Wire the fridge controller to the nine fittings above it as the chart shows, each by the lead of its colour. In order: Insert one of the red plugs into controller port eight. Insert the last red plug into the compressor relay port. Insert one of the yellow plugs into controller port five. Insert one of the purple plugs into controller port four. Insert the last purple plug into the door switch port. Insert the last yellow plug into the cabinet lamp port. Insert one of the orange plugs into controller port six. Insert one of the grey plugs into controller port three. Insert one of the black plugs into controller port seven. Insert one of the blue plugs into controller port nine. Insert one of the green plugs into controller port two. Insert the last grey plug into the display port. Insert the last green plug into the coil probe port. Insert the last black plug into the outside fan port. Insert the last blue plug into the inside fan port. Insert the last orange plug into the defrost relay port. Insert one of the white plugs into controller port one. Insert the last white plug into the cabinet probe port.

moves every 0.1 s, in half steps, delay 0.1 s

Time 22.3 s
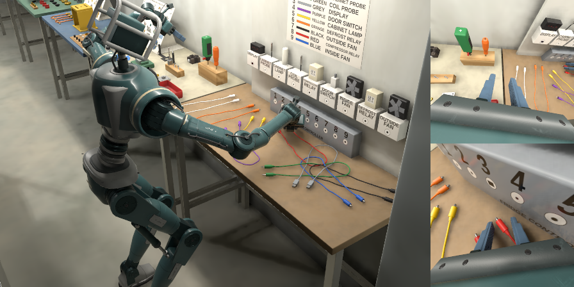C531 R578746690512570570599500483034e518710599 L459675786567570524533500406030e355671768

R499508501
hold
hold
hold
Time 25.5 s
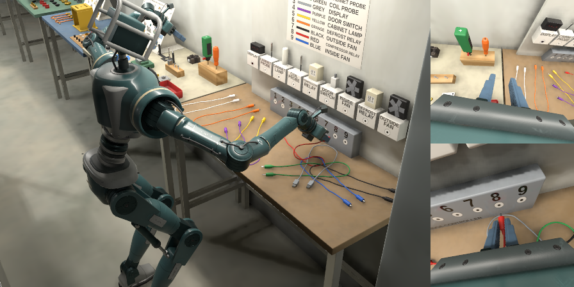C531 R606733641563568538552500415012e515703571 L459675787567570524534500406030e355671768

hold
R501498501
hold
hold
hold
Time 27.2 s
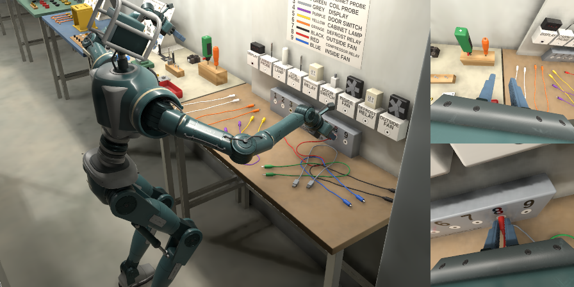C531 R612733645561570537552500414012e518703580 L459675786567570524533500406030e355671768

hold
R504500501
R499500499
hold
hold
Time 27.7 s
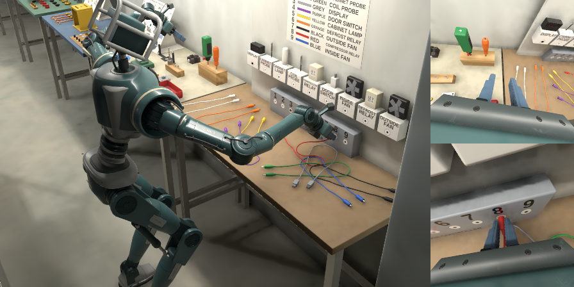C531 R612733645562569537552500414012e518703579 L459675787567570524534500406030e355671768

hold
hold
R499498499
hold
R497498497
hold
hold
R500498500
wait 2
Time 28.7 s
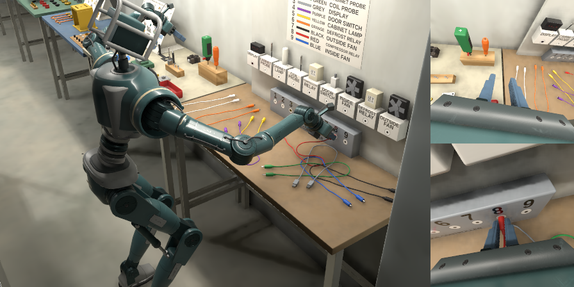C531 R612733645562569537551500414012e518703579 L459675787567570524533500406030e355671768

hold
R499500499500500500514
R499500499500500500513
hold
R500500500
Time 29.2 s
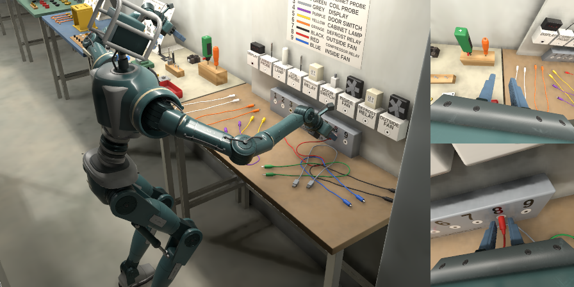C531 R612733644562569537551500414025e518703579 L459675787567570524533500406030e355671768

R499498499
R490490493
R478480483
R461466474
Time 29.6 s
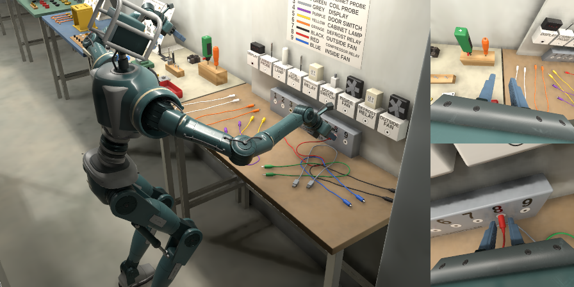C531 R610731643562569537551500414025e517703576 L459675787567570524533500406030e355671768

R441458468500496500500
R421460471500488500500
R411470489500470503500
R411488523500446503500
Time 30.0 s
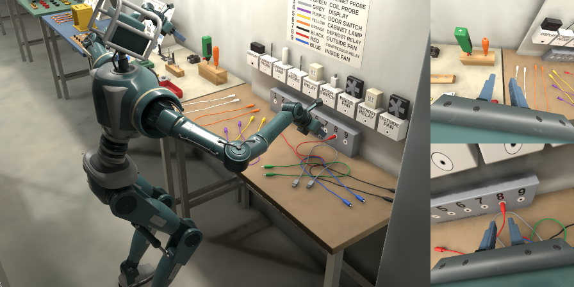C531 R597723638560569541557499418025e513700564 L459675786567570524533500406030e355671768

R416506557500424503500
R421516580500410503500
R428516595499404501500
R435518602499404501500
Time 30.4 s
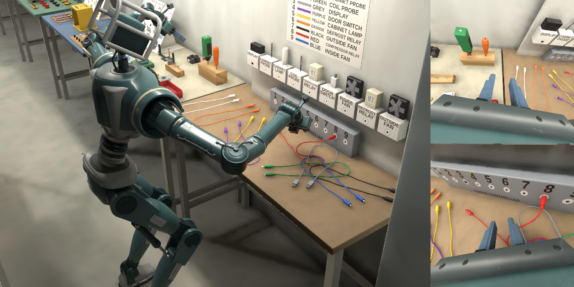C531 R579725650528570566592500461025e511699560 L459675786567570524534500406030e355671768

R445524598499410501500
R457534584500426500500
R467544566500446500500
R480552542500470500500
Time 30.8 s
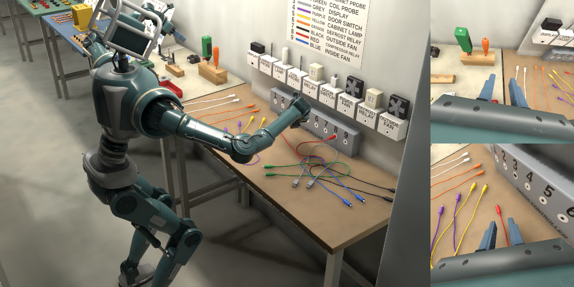C531 R569731670486570570598500520025e519704582 L459675787567570524534500406030e355671768

R490548521499488499500
R497536506
R500518503
hold
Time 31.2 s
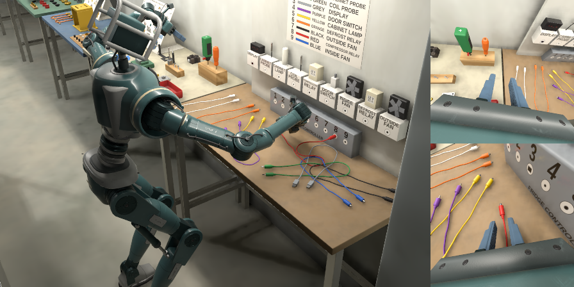C531 R567739674480571567596500529025e519706590 L459675786567570524534500406030e355671768

hold
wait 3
R501500501
hold
hold
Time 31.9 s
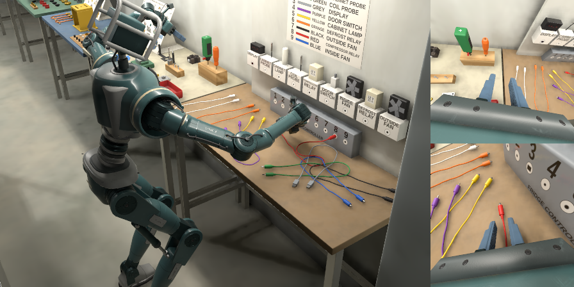C531 R567740674480571567596500529025e519707591 L459675787567570524534500406030e355671768

R500500500
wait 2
R497504508
R493506521501500501497
R488514537501500501507
R487520547
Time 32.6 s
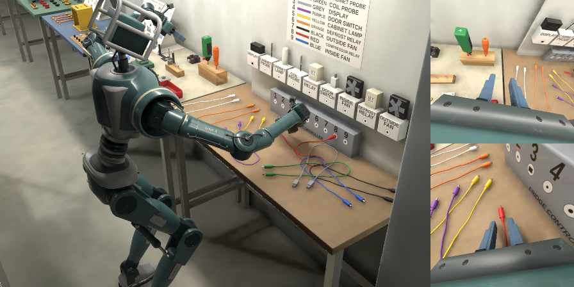C531 R566741677480571568596500529022e519707592 L459675787567570524534500406030e355671768

R487524541
R491524528
R497520514
R499514507
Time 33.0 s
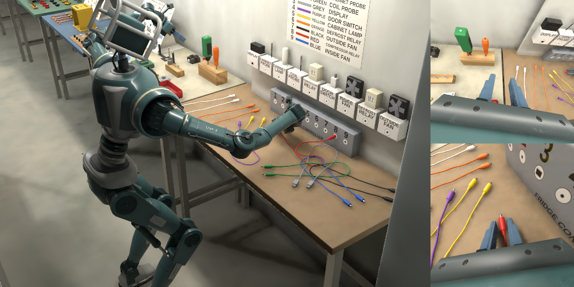C531 R564746685479570568596500529022e519709597 L459675787567570524534500406030e355671768

hold
hold
R499504501500500500478
hold
hold
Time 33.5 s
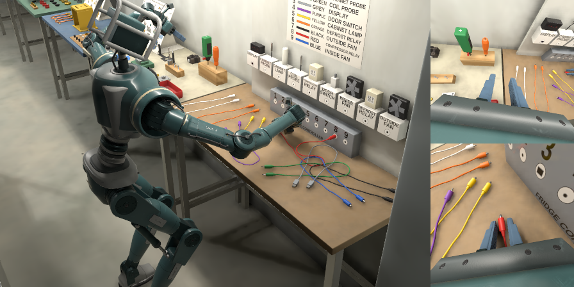C531 R564746685480570568596500528022e519710598 L459675786567570524533500406030e355671768

R497504500
hold
R499496499
R499486499
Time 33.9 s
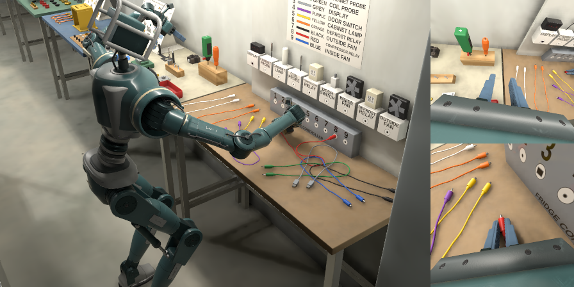C531 R564746686480570568596500528012e519710598 L459675787567570524534500406030e355671768

R500468500
R501454501
R501456501
R500468500
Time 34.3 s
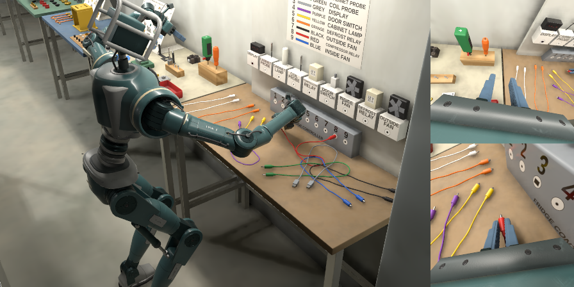C531 R564738686480570568596500528012e520707597 L459675787567570524534500406030e355671768

R500484500
hold
hold
hold
hold
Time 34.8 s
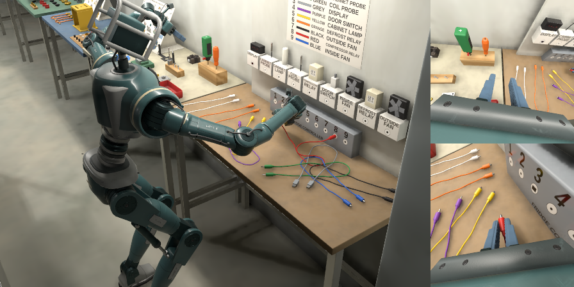C531 R564736685480570568596500528012e520706597 L459675787567570524534500406030e355671768

R499488499500502500500
R499474496500508500500
R503452486500524500500
R503436475500544500500
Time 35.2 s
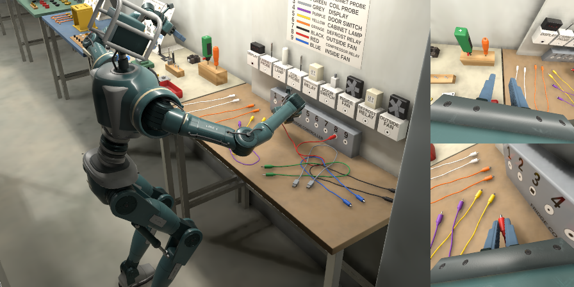C531 R564731684485570569598500520012e520705593 L459675787567570524533500406030e355671768

R502430465501564499500
R501430458503576500500
R508428459503584500500e488482439
R520424463503590500500e497484477
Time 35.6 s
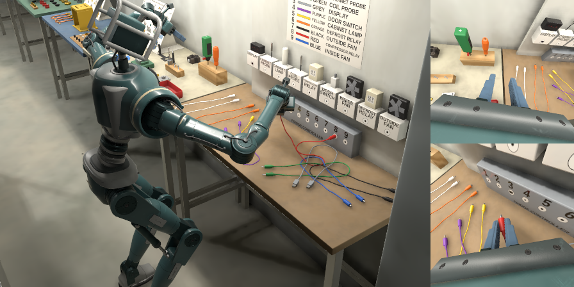C531 R564718677518570569597499475012e518701578 L459675786567570524533500406030e355671768

R536428474503588500500
R548430481504584499500
R558448496501566499500
R565472515500544500500
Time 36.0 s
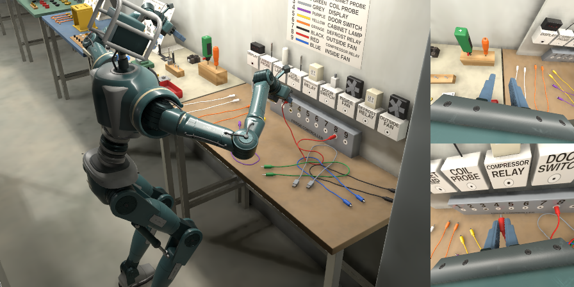C531 R572702671556568548564500424012e520697579 L459675787567570524534500406030e355671768

R562492526500522500500
R552502527
R535506522500502500500
R520504514
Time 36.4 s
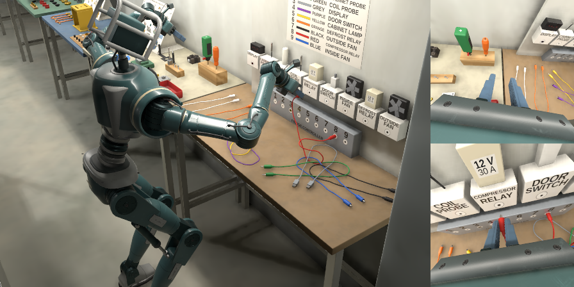C531 R585701676562568539552500415012e523694592 L459675787567570524534500406030e355671768

R508502509
hold
hold
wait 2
R506500503
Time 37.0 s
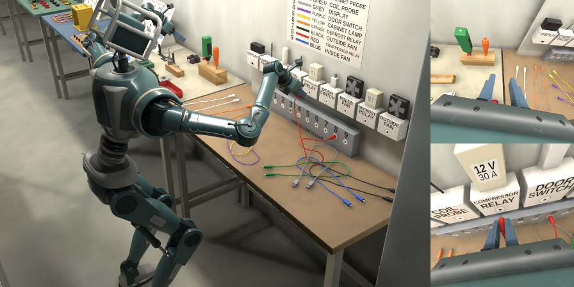C531 R586701677562568539552500415012e523694594 L459675787567570524534500406030e355671768

R511500506499502499500
R514498509
R513498507
R513498507
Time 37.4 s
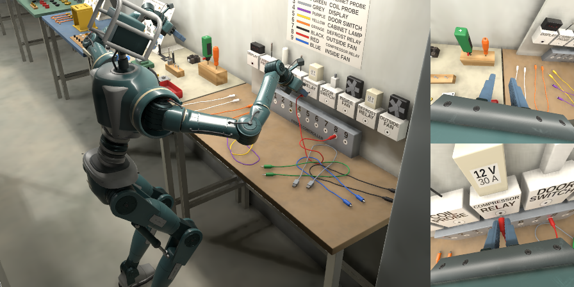C531 R589701679563568538552500414012e524694596 L459675787567570524534500406030e355671768

R513500507
R515500510500500500500
R518500510
hold
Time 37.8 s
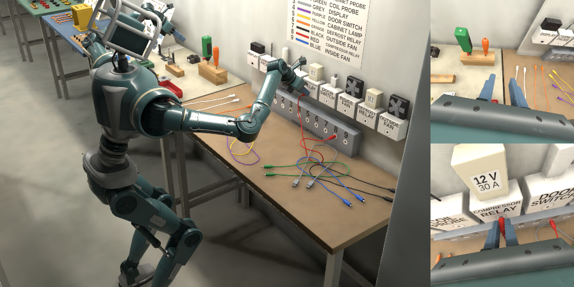C531 R591701680562569537552500415012e524693599 L459675786567570524534500406030e355671768

R510500504
hold
hold
R504500501
R499500499
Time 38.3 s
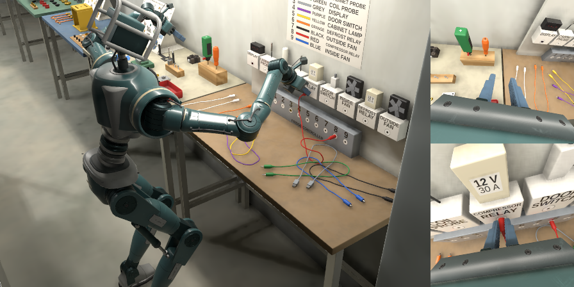C531 R591701680562569537552500415012e524693599 L459675786567570524534500406030e355671768

hold
R499500499
hold
hold
R499500499500500500515
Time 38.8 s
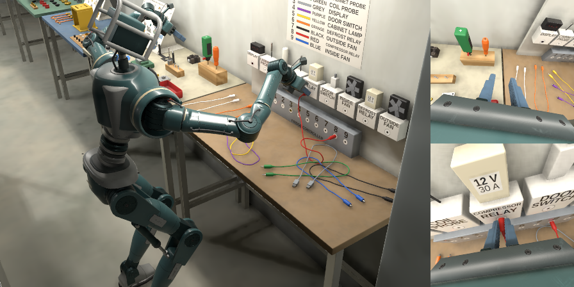C531 R591701680563568538552500415012e524693598 L459675787567570524534500406030e355671768

R499500499500500500513
hold
hold
R496496499
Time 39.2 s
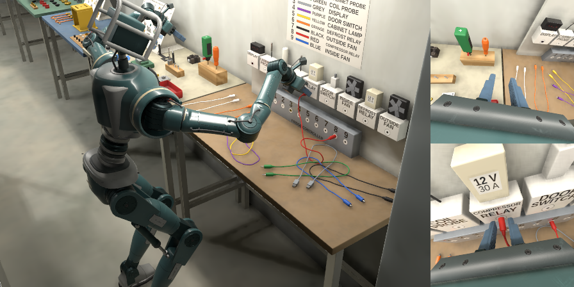C531 R591701680563568538552500415025e524693598 L459675787567570524534500406030e355671768

R492488494
R478478486
R458472474
R438476468501498501500
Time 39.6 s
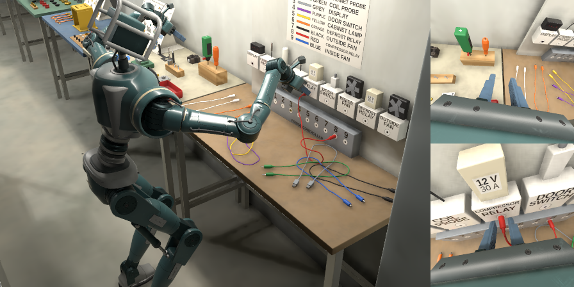C531 R588698678563568538552499415025e524693596 L459675787567570524534500406030e355671768

R418490468500492503500
R412518488499484501500
R414550517499472501500
R417574547497462503500
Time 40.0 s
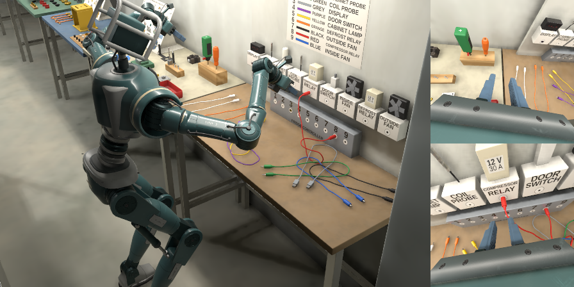C531 R570698674559568543559500419025e522696584 L459675786567570524533500406030e355671768

R423584564499456504500
R423590573499454504500
R428590573499456501500
R438592569499460501500
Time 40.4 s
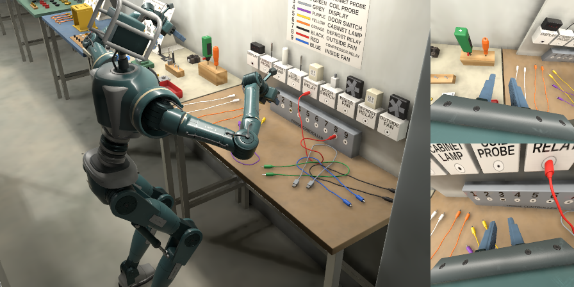C531 R554716687542570558581500442025e519705587 L459675787567570524534500406030e355671768

R455588557499468501500
R470582543499476501500
R487568527
R498550513500496500500
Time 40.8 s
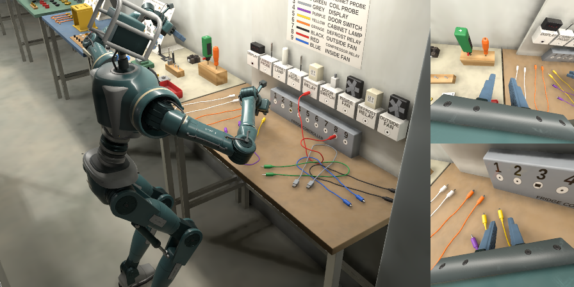C531 R546733698529571564591500459025e517711591 L459675787567570524534500406030e355671768

R500530506
R500512500
R500504500
hold
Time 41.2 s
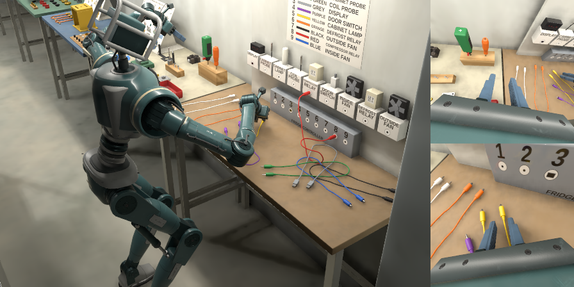C531 R545740700528571565592500461025e516714592 L459675787567570524534500406030e355671768

R500500500
hold
R504502504
R508506514
R512512527500498500497
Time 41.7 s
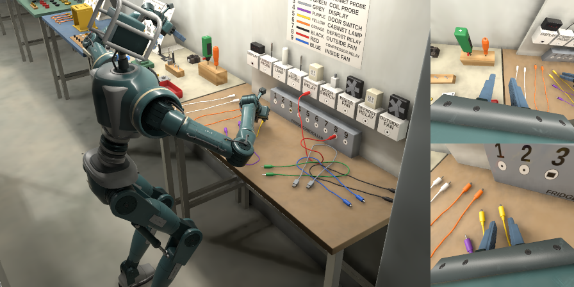C531 R546740701528571565592500461025e516714592 L459675786567570524534500406030e355671768

R518518538500496500507
R518522538
R514524528
R507520516
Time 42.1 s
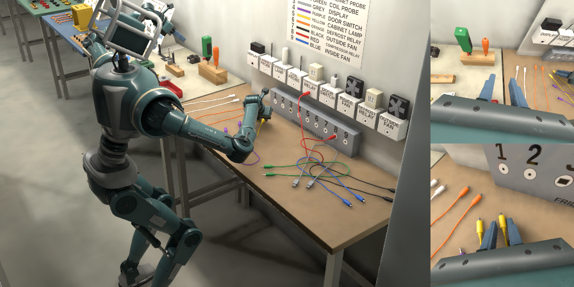C531 R549745708526571565593500463022e516715599 L459675787567570524534500406030e355671768

R503514506
R501508501
hold
hold
R500506500500500500478
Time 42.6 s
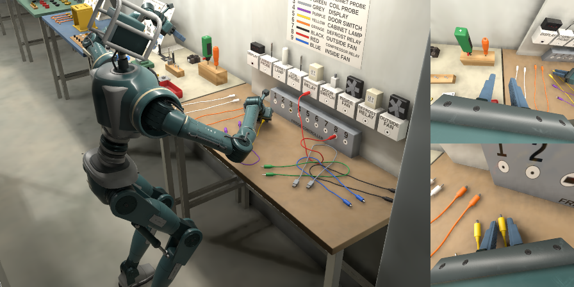C531 R550747709527571566593500463022e516716601 L459675786567570524533500406030e355671768

hold
hold
hold
R504504499
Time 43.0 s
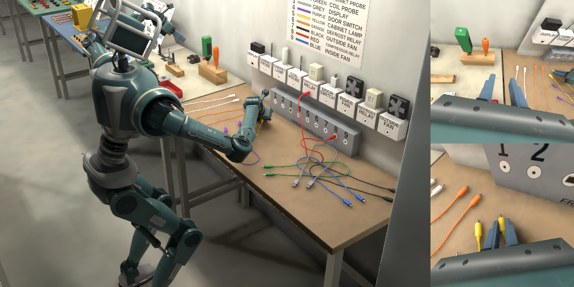C531 R550747710526570566593500463012e515716601 L459675786567570524534500406030e355671768

R504496499
R504484499
R501464499
R500452500
